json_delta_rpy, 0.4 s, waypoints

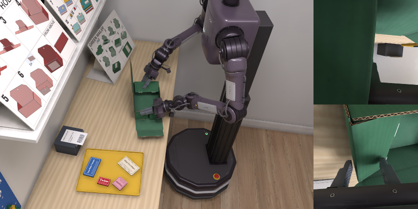R 422 -105 76, 49 25 -84, -11 97 22, 52. L 440 109 63, 94 -1 -35, 1 100 0, 2. Base. Camera 511 1244 1349, -9 -68 -73, -100 8 5

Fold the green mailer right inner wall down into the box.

{"right": {"position": {"x": -3.4, "y": -5.8, "z": -32.0}, "rotation": {"roll": -11.8, "pitch": -2.5, "yaw": -6.4}, "grip": 0.27}, "left": {"position": {"x": -2.3, "y": -1.2, "z": -5.4}, "rotation": {"roll": -0.1, "pitch": -1.6, "yaw": -0.3}, "grip": 0.00}, "base": {"forward": 0.3, "left": -0.8, "turn_left": 0.0}}
